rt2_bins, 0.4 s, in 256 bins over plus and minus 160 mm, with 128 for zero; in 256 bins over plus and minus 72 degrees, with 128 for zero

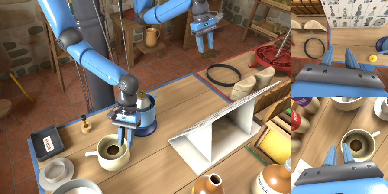R 577 -149 119, 39 -32 -87, -76 -63 -11, 25. L 434 344 302, 32 12 -94, -13 -98 -17, 39. Base. Camera 987 -316 776, -61 38 -69, 52 85 1

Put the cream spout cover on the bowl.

0 131 127 121 128 129 127 188 128 128 128 128 128 128 150 128 128 128
